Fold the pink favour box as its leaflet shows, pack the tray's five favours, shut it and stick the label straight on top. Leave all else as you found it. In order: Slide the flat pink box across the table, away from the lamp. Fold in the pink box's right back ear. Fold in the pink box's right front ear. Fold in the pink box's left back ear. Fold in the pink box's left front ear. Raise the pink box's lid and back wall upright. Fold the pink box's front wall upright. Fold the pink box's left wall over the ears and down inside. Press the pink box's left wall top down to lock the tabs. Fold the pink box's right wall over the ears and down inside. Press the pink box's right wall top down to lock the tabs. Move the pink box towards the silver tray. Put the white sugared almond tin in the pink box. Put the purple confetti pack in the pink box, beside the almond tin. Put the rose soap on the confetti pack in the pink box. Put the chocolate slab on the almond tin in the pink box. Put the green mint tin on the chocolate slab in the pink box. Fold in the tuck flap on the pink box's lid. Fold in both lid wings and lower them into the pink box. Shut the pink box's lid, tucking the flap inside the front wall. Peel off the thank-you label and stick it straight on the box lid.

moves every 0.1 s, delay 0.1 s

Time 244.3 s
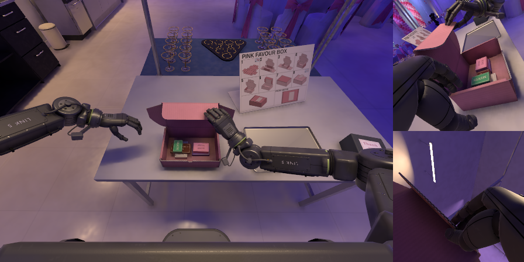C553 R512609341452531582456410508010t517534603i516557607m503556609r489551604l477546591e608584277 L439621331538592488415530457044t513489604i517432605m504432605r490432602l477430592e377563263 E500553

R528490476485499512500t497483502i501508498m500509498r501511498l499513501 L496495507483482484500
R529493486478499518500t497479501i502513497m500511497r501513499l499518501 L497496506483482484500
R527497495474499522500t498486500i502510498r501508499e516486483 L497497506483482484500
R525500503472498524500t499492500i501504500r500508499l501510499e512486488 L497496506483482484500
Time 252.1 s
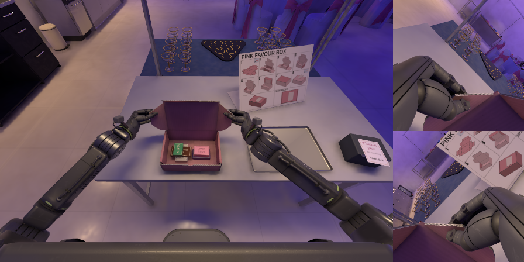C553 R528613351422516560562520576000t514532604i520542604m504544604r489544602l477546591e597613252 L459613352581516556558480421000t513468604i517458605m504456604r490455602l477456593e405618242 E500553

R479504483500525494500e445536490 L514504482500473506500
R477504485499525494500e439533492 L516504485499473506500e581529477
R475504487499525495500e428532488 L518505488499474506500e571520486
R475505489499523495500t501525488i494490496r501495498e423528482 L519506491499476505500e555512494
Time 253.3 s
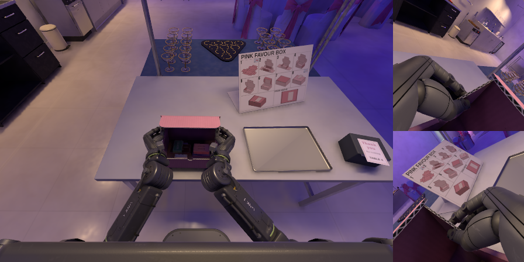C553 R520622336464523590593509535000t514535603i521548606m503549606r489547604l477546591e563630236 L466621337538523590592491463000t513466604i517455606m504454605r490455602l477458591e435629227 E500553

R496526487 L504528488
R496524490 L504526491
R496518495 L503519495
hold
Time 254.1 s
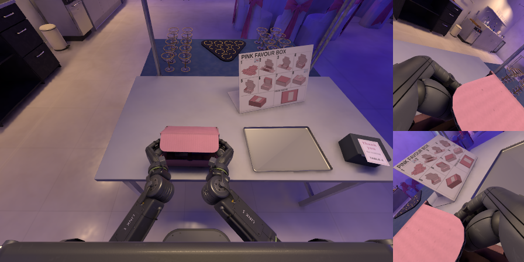C553 R520632331463523590593509536000t512535603i517548606m503548606r489546604l477546591e565629230 L466632332538523590592491463000t513466604i517454606m504454605r489455602l478459591e434628220 E500553

hold
Lt503480491i499515494
Lt501491497i500507498m500503499r500501500
Lt500501500i501500500m500499500r500499500
Rt506522489r501494498 Lt500501500i502499500l500499500
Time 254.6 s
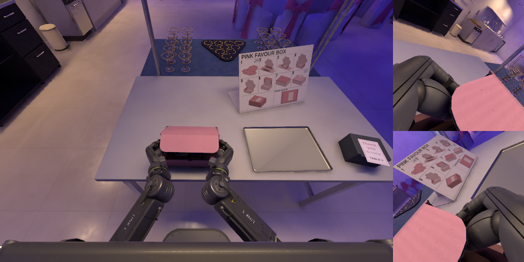C553 R520632331463523590593509536000t512535603i517548606m503548606r489546604l477546591e565629230 L466632332538523590592491463000t513466604i515454606m504454605r489455602l478459591e434628220 E500553

Lt500502500i500499500m500498500r500498500l500497500
Lt500502500i500498500m500498500r500497500l500496500
Ri500484494 Lt500504500i500496499m500495500r500494500l500495500
Lt500508500i500492498m500491500r500493500l499488500
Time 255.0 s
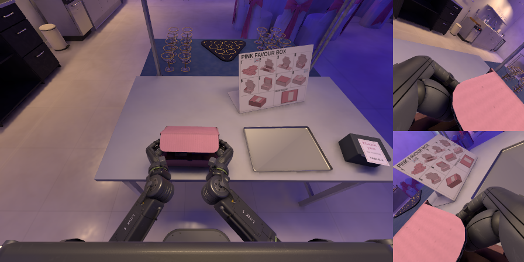C553 R520632331463523590593509536000t513535603i517547606m503548606r489545604l477546591e565629230 L467632332539524589592490462006t513469604i517450607m504451605r489453602l478455591e434628220 E500553

Li501491498m500491499r500493500
Li501493498m500493499r500495500
Li501497499m500499500r500497500l499495501
Li500502501m500502501l499495501
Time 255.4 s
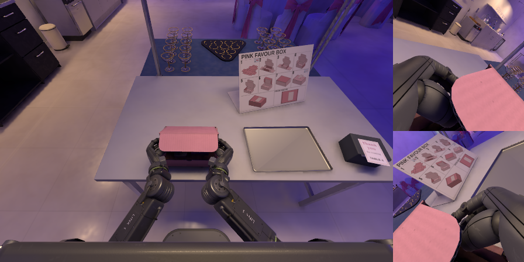C553 R520632330463524590593509536000t515534603i522546606m503547606r489545604l477546591e565629230 L467632331539524589592490462022t513476604i517442604m504442605r489445602l477445591e434628220 E500553

Rt503523488i495484493m501493497 Lr501499500
Li500503501m500503500l500497500
Ll500500499
Ri492484492 Li500502500r500501500l500501500
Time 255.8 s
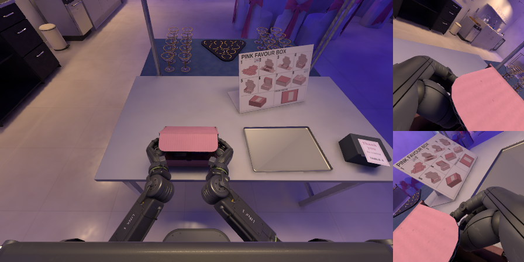C553 R520632330463524590593510536000t516534604i524545606m504546606r489545604l477546591e565629230 L467632331539524589592490462021t513477604i518443606m504443606r490443602l477440592e434628220 E500553

Li500502500m500502500l500502500
L501499500
L501498500i500502499m500502499
L500496499i500502499
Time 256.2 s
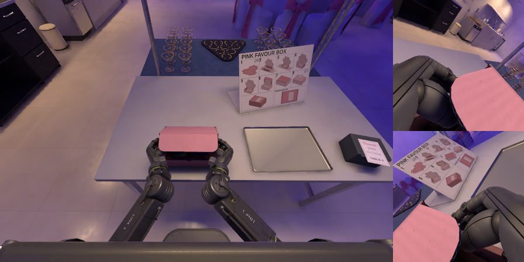C553 R520632331463524590593510536000t516534603i521546606m504547606r489545604l477546591e565629230 L467632332539524589592490462021t513477604i518444606m504444606r490444602l477442592e434628220 E500553

L500495499
L500494497i500502500
L500494493m499501500
L500495488
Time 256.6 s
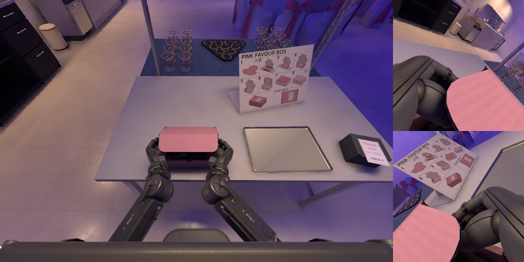C553 R520632330463524590593509536000t516534603i521546606m504546606r489545604l477546591e565629230 L467631331539524589592490462020t513477604i518444605m504445605r490444602l477442592e434628219 E500553

L499497482
Rt502525487m500494497r501494497 L499499476e493494480
L498499472e491492476
L498499473m501502500e492492477
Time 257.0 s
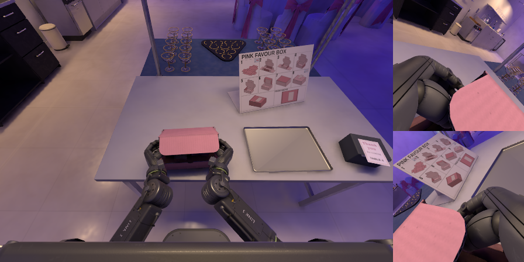C553 R519632330462524590593510536000t516534603i521545605m503546605r489544603l477546591e565629230 L466630325539524589592490462020t513477604i518445605m502444605r490444602l477442592e432626213 E500553

L499499481m501501500
R500500499 Li500499500m501499500
hold
hold
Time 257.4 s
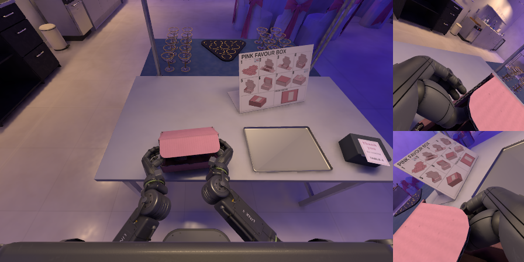C553 R519632331462524589593510537000t515534603i521545605m503546605r489545603l477546591e565629230 L466630320539524589592490462019t513477604i518445605m504445605r490444602l477442592e431625209 E500553

hold
L499501489
L496502480
L488501474
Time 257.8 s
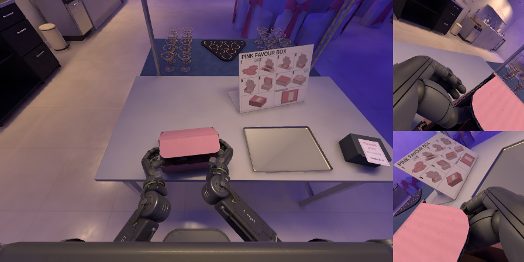C553 R519632330462524589592510537000t515534603i521545605m503546605r489545603l477546591e565629230 L466630317539524589592490462020t513477604i518445605m504445605r490444602l477442592e430624206 E500553

L478499474
Rt503526486m501495498r501495498 L465497479e465478479
L455493485499501501500e461475481
L452486496498508505500e449471492
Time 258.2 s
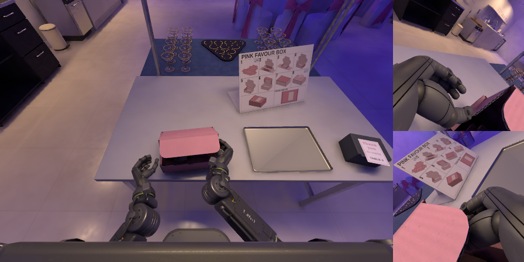C553 R519632330462524589592510537000t515534603i521545605m504546606r490545603l477546591e565629230 L456630310540524588592490461020t513477604i518445605m504445605r490444602l477442592e421617199 E500553

L457480507496517511500
L469474516494524516500
L481471522493528519500
L489470524492530520500e415433563
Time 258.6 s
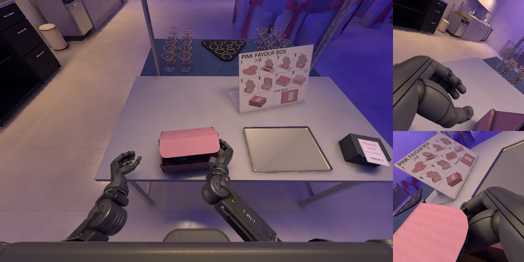C553 R520632330462524589593510537000t515534603i521545605m504546606r490545603l477546591e566629230 L444623313555536576581500442020t513477604i518445605m504444605r490444602l477442592e396604206 E500553

L493470525492531520500e423418570
L498470525492532521500
L506472524492531521500
L517475521493528520500
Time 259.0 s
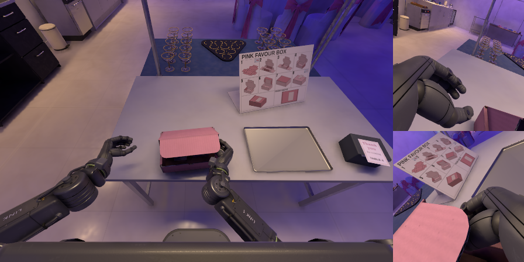C553 R520632330462524589593510537000t515534603i521545605m504546606r490545603l477546591e566629230 L443615319566553553558509419020t513477604i518445605m504444605r490444602l477442592e378584223 E500553

L529479517494525518500
L543484512495522516500
L559488506496521514500
L571491502497521513500
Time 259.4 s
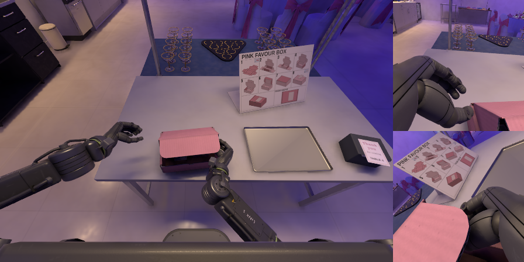C553 R520632330462524589593510537000t516534603i521545605m504546606r490545603l477546591e565629230 L455609325564571529529512405020t513477604i518445605m504444605r490444602l477442592e375579243 E500553

L578492499497520513500
L580492499498520513500
L580492500498519513500
Rt502526485m500496498 L578493501498519512500e562523569
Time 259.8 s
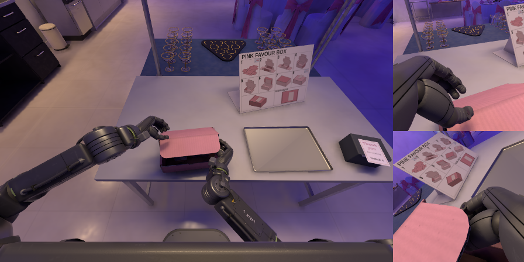C553 R519632330462524589593510537000t516534603i521545605m504546606r490545603l477546591e565629230 L477608325559580514509511401020t513477604i518445605m504444605r490444602l477442592e386594257 E500553

L575493500498518512500e557501570
L558494499499514510500e542488557
L535495499499509506500
hold
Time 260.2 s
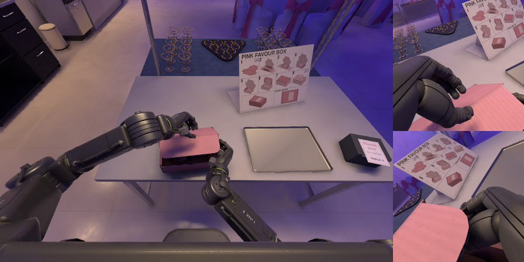C553 R519632330462524589593510537000t515534603i521545605m504546605r490545603l477546591e565629229 L499606324549587502488509401020t513477604i518445605m504444605r490444602l477442592e406596282 E500553

hold
hold
L500500499
L500502498t499504500i500496500m500496500r500496500l500496500
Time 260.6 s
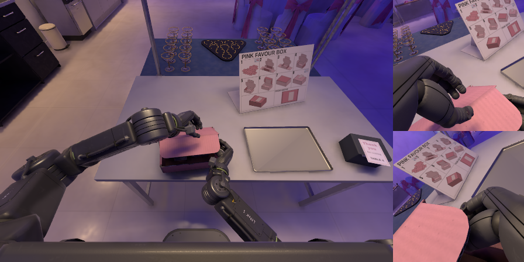C553 R519632330462524589593510537000t515535603i521545605m504546606r490545603l477546591e565629230 L501606325549587501487508401020t513477604i518445605m504444605r490444602l477442592e407596283 E500553

L498507496497500500500t499510500i500490500m500490500r500490500l500490500e494495499
L496513493494500500500t500515500i500485500m500486500r500489500l500485500e491491499
L496519493494499499500t500513500i500487500m500487500r500489500l500488500e491494497
L497522494r500492500e493501493
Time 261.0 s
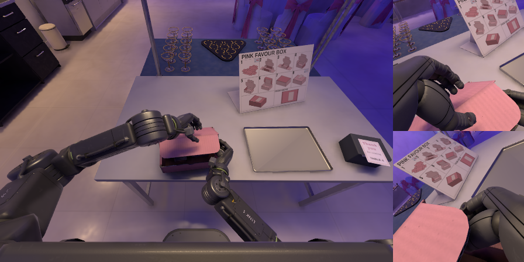C553 R519632330462524589593510537000t515535603i521545605m504546606r490545603l477546591e565629230 L500610323549587497487504401047t513490604i518431605m504431605r490432602l477427592e405594283 E500553

L499520496498500500500m500497500
L500515498
L500509499
L500504499500500500500
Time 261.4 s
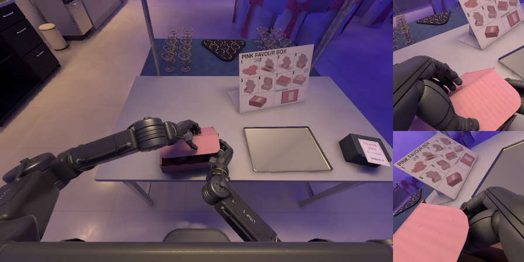C553 R519632330462524589593510537000t515535603i521545605m504546606r490545603l477546591e565629230 L500615322549587495487502401053t512493604i518428605m504428605r490428602l477426592e404595281 E500553

hold
hold
Rt502525486i496485493
Rt501513495i497493497m500498499r500497499
Rt501500500i502500500m501500500r501500500
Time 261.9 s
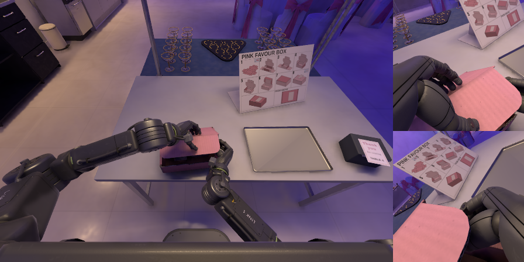C553 R519632330462524589593510537000t515535603i517546605m504546606r490545603l477546591e565629230 L499616322549587495487502401053t512494604i518428605m504428605r490427602l477426592e404596281 E500553

Rt501499500i505501500m500501500r500501500l500501500
Rt500499500i502501500m500502500r500502500l500502500
Rt500499500i501502500m500503500r500503500
Rt500497500i501503500m500504500r500504500l499504500 Lm499500500
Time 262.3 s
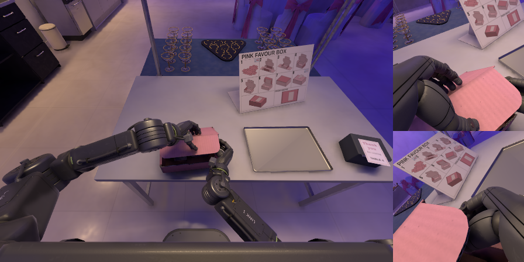C553 R519632330462524589592510537003t516532604i521547606m504548606r490547604l477547591e565629229 L499615322549587495487502401053t512494604i518428605m504428605r490427602l477426592e404596281 E500553

Rt498490500i500511500m500509500r500512499l499510501
Rt498487501i498515499m499511500r500512499l499514501 Lr499500500
Ri498511500r500509498 Lm500501500
Rt498494501i497504500r500505499l500506500
